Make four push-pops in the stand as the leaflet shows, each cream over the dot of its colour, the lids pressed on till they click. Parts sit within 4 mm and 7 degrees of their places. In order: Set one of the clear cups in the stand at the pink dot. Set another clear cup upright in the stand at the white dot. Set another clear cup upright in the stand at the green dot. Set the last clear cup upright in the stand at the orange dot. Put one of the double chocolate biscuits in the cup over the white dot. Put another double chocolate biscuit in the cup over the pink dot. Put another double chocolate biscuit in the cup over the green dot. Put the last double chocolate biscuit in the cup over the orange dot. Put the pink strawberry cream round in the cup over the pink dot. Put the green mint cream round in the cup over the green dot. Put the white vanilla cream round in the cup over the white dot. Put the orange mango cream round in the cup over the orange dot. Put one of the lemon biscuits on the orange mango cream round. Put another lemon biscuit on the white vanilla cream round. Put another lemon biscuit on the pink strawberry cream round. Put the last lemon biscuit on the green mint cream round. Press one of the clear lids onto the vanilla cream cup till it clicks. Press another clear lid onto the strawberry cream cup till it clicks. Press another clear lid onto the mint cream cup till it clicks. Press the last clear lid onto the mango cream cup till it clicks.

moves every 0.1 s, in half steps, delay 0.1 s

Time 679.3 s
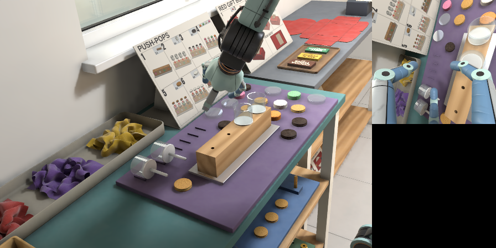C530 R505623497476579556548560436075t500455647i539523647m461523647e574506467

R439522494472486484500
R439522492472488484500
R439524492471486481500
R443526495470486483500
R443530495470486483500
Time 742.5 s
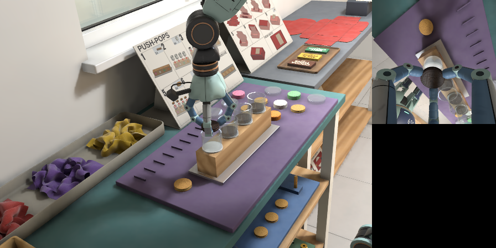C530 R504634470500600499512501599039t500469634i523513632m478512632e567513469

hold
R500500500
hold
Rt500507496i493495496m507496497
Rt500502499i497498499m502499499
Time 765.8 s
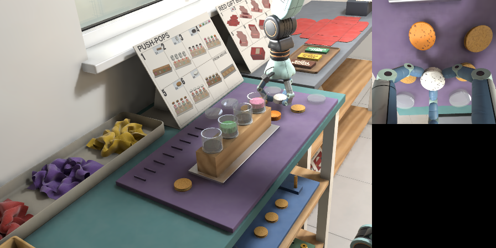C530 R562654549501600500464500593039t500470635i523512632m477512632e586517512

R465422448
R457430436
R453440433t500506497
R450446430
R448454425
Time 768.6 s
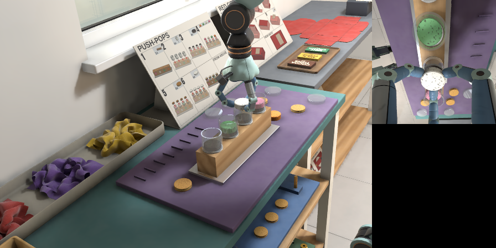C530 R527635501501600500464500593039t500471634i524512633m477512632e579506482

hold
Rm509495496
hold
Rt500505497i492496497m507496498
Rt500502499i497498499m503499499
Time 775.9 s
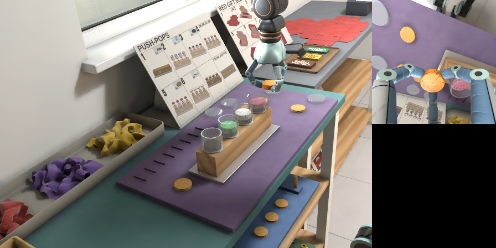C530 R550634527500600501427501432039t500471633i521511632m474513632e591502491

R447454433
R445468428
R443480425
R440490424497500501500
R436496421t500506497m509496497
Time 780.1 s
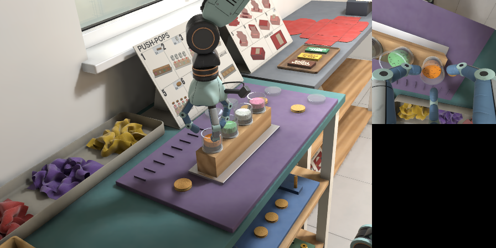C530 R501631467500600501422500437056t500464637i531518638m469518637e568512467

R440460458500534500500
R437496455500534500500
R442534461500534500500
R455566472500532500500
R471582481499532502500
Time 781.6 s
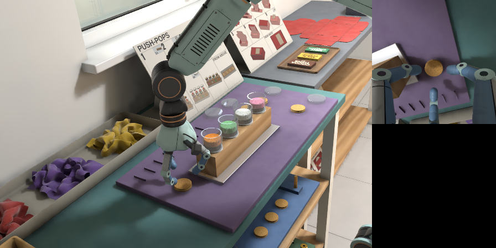C530 R483654455500600501400500496056t500464637i531518638m469518637e548535461

hold
R500524500
R500546500
R499548502
R499536502
R502520501
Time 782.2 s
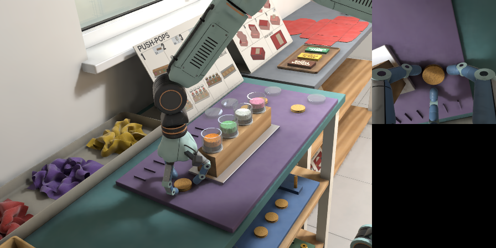C530 R482663455501600501400501495056t500464637i531518637m469518637e545541461

hold
hold
R500514500t500511496i490494496m511494496
R501518498
Ri490494496
R501512503t500502500i498498499m502499498
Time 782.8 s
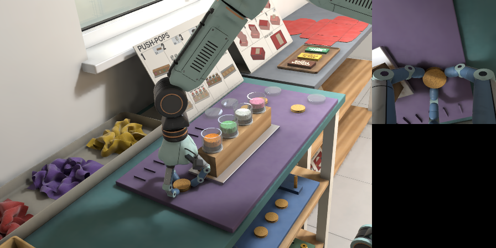C530 R482664455500600500400500496041t500472633i526515634m476514634e545542461

Rt500496502m506496496
Rt500500501i494496497m510494494
Rt500504500i490494496m513493493
R503504503m510495495
R503482503t500508496i488493494m511493496
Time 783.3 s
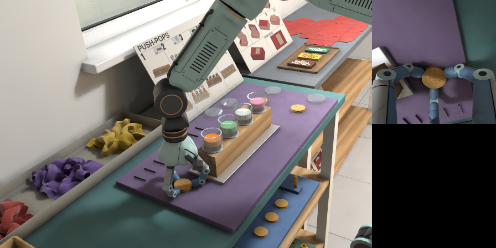C530 R482664455500600500400500496038t500471633i525514632m480512631e545542461

R505454504m510492496
R506426502t500506495i493496497m507494498
R508410503t500506496
R512404508
R518404515t500508496i492494495m510494495
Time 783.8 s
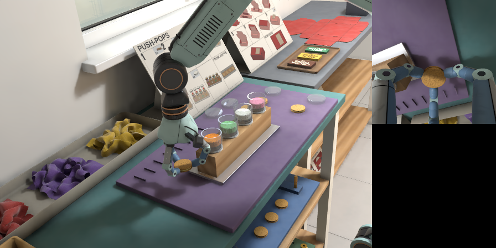C530 R485644456500600501400500495038t500470632i525514633m479511633e553528462

R534414524i490493495m511493494
R547426535t500509496i490493494
R556450545
R563474551i489492494m511493494
R553500542
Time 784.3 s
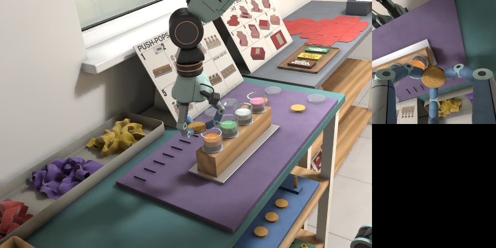C530 R498628466500600501400500495038t500470632i525514633m480511633e567512467

R537516528
R519516513
R505506504
hold
R500500500
Rt500508496i490492494m510492494
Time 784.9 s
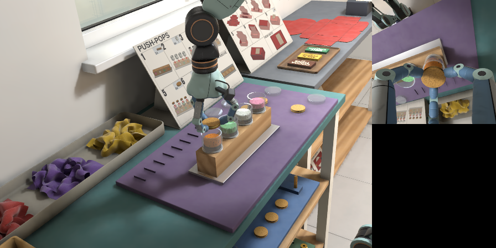C530 R503630470500600501400500495038t500469632i526513632m480510633e569511469

hold
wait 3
R497510501
R497518503
R497522503
R497522503499500502500
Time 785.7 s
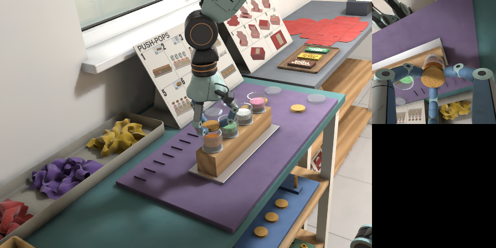C530 R503633470500600501400501495038t500469632i526513632m480510633e567512469

R499516502
hold
Ri490492494m509492494
hold
Rt500507497i493494496m507494496
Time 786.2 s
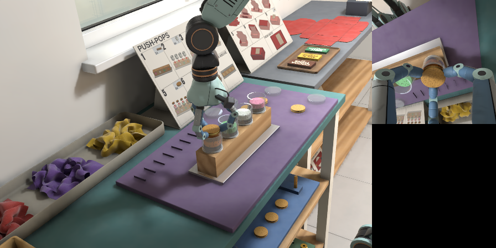C530 R503635470500600500400500495039t500469632i525513632m480510633e566513469

Rt500503499i497498499m503498499
Rt500499501i501501500m499501500
Rt500497504i503502500m498502500
Rt500495507i504502503m496503500
Rt500492508i505504505m488508504
Rt500492506m490506504
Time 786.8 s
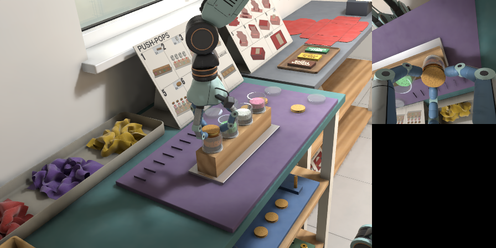C530 R503635470500600500400500495045t500467636i529515634m476512633e567513469

Rt500492503i501502502m494504503
hold
Rt500496499
R503504503t500493501
R513486524500508500500t500495500
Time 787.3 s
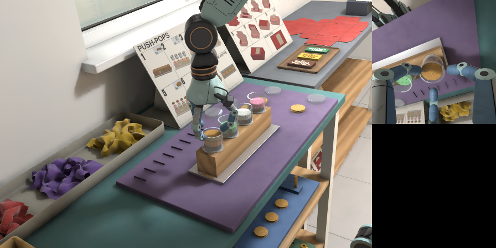C530 R502634470500600500400500495056t500465636i532518637m468518637e567513469

R523464550500516500500t500499500
R533462575500520500500t500504499
R539472594500524500500t500504500
R542484599500524500500
R542490599500524500500
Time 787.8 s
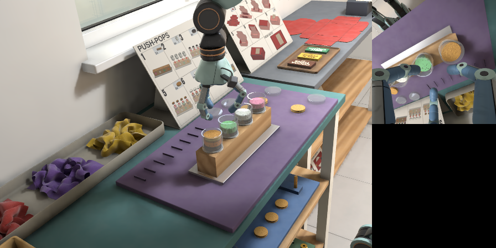C530 R511627489500600500401500513056t500464637i532518637m468518637e576507477

R541498601500524500500
R538504604503522499500
R535510601503522499500
R537516602501524498500
R538522598501524498500
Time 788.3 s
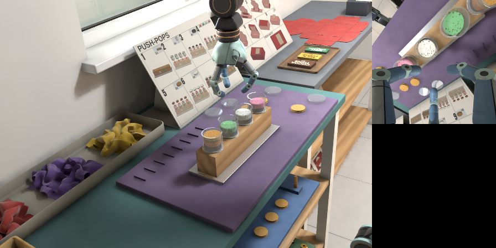C530 R521627514500600500405500532056t500464637i531518637m468518637e580507486

R539530596502524501500
R536540593502524501500
R532550585503522499500
R527562575503522499500
R521574560502522501500
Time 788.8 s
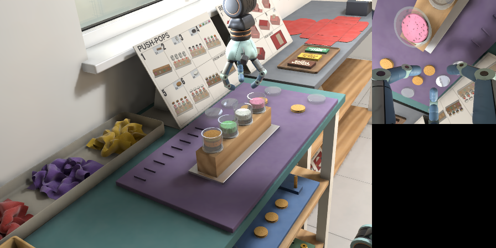C530 R533639542500600500416500555056t500464637i531518637m468518637e579516503

R515576541502520501500
R508564520502516501500
R504540506
R502512501500502500500
R500500500
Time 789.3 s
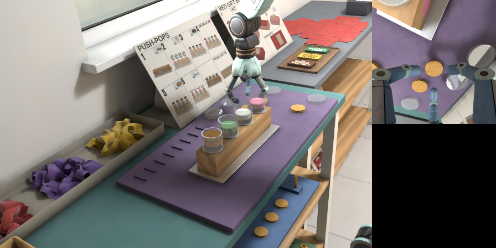C530 R536654549500600500425500566056t500464637i531518637m468518637e575525510

hold
hold
hold
hold
R498522499
R497544501
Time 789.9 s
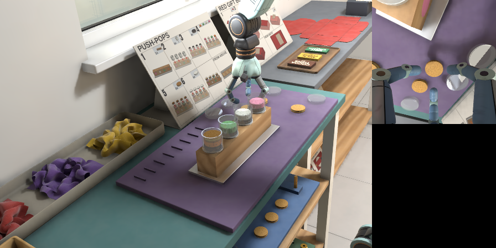C530 R536656549500600500425500566056t500464637i531518637m468518637e575526511

R499546504
R501536503502500501500
R502522501
hold
Rt500500501
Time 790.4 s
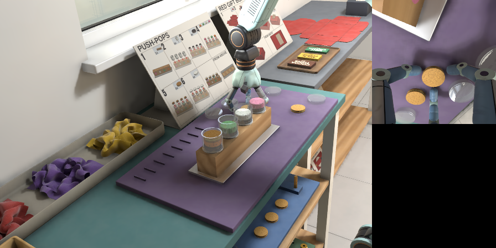C530 R536663550500600501425500566056t500465636i531518637m468518637e572531513

Rm501500500
Rt500502499i494497496m506497496
R500512500t500512497i489494496m511494496
R500514500t500512496
R497512503t500510498i492496498m508496498
Rt500496503i497498498m503498498
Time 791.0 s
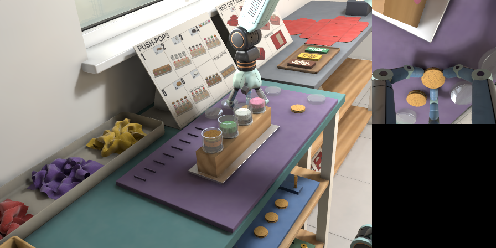C530 R536664550501600500425500566041t500470634i524514634m476514634e572531514

Rt500500502i493496496m507496496
Rt500505500i489494493m511494493
Rt500507499i488494493m512494493
R497504501i489495494m511495494
R498480499
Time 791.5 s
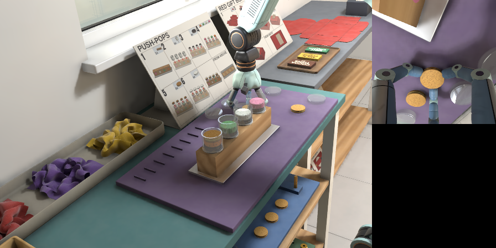C530 R536664550501600500425500566039t500468634i522512632m477512632e572531514

R498450495i490496495
R498424482
R495410471
R492408455t500508497m510495495
R491414442
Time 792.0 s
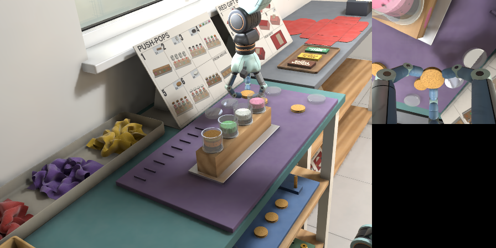C530 R535647545500600501425499566039t500468635i522512632m477512632e577521507

R490428426
R488440411
R485454402
R483468397
R485484397
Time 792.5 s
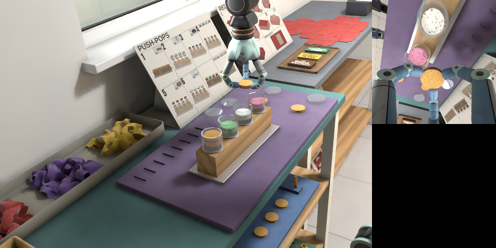C530 R531629519500600501425499566039t500469635i522512632m477512632e584505488

R487496402
R489506422i491495496m510494495
R491510442
R495508466
R497504490
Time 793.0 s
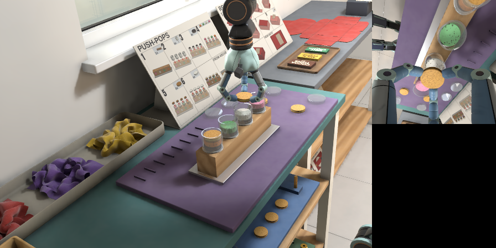C530 R527630500500600501425499566039t500469635i523512632m477512632e583503480

hold
hold
R500500500
Rt500508496m510494496
hold
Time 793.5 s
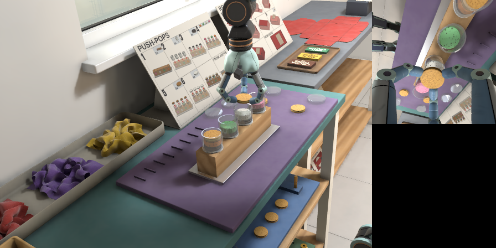C530 R527630500500600501425500566039t500469635i523512632m477512632e583503481

hold
hold
R497508501
R495518502498500499500
R495524502
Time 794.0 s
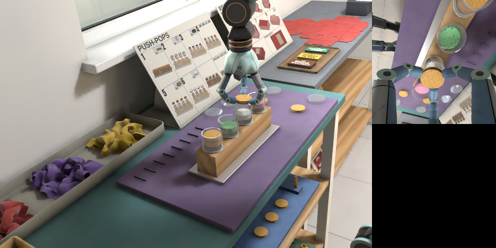C530 R527632501500600500425500566039t500469635i523512632m477512633e581504481

R497524501
R500514500
hold
hold
hold
Rt500505497i496497499m505497498
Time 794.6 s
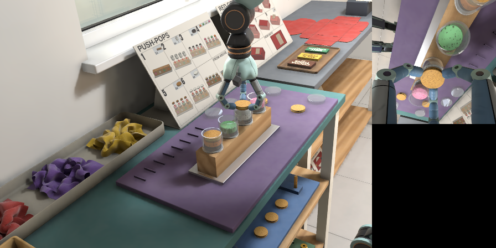C530 R527635501500600500425500566039t500469634i523512632m477512633e579506482

Rt500501500i499500500m501500500
Rt500498500i502501500m498501500
Rt500496501i503502499m496502500
Rt500493504i508504504m492505504
Rt500491505i508505504
